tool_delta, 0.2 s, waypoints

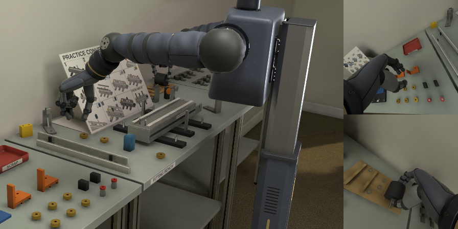R -1 620 2310, 0 100 -1, -89 0 46, 50, tips 15 13 125, 23 78 125, 6 78 125, -10 40 66, -21 39 59. L -217 461 1248, 0 100 0, 97 0 -23, 24, tips 15 -27 124, 24 -66 125, 6 -66 126, -10 -40 66, -22 -39 60. Base. Camera 684, 2 33 94, 100 -7 0

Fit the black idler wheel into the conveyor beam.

R500500500499499499480t501518497i499491499m500491498r500500497l501501498 L500500500500500500501t500500500m500501500r500500500l500500500 B500500500
